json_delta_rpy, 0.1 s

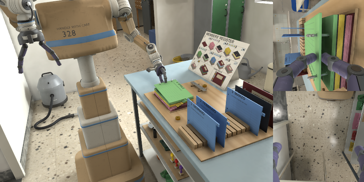R 470 -216 393, 0 0 -100, 0 100 0, 126, tips 0 -74 146, 0 74 147. L 268 427 76, 92 -14 -38, -38 -4 -92, 5, tips 0 11 145, 0 -11 147. Base. Camera 1411 -107 679, -85 26 -46, 34 94 -10

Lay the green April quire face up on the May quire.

{"left": {"position": {"x": -6.5, "y": 0.0, "z": -1.0}}}
